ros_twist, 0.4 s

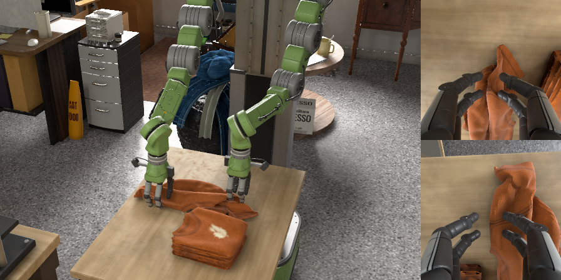R 619 -157 30, 0 0 -100, -100 0 0, 40, tips 19 -28 147, 18 28 147, -18 28 147, -18 -28 147. L 534 84 53, 1 0 -100, 100 4 1, 27, tips 18 22 147, 18 -21 147, -18 -22 146, -18 21 147. Base. Camera 1812 428 1024, -82 -28 -50, -33 94 1

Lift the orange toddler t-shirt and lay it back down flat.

right_twist: {linear: {x: -0.001, y: 0.002, z: -0.026}, angular: {x: 0.00, y: 0.00, z: 0.00}}
right_gripper: {position: 0.040}
right_thumb: {thumb_x: 0.000, thumb_y: 0.000, thumb_z: 0.000}
right_index: {index_x: 0.000, index_y: 0.000, index_z: 0.000}
right_middle: {middle_x: 0.000, middle_y: 0.000, middle_z: 0.000}
right_ring: {ring_x: 0.000, ring_y: 0.000, ring_z: 0.000}
left_twist: {linear: {x: 0.000, y: 0.002, z: -0.027}, angular: {x: 0.00, y: 0.00, z: 0.00}}
left_gripper: {position: 0.027}
left_thumb: {thumb_x: 0.000, thumb_y: 0.000, thumb_z: 0.000}
left_index: {index_x: 0.000, index_y: 0.000, index_z: 0.000}
left_middle: {middle_x: 0.000, middle_y: 0.000, middle_z: 0.000}
left_ring: {ring_x: 0.000, ring_y: 0.000, ring_z: 0.000}
cmd_vel: {linear: {x: 0.000, y: 0.000}, angular: {z: 0.000}}
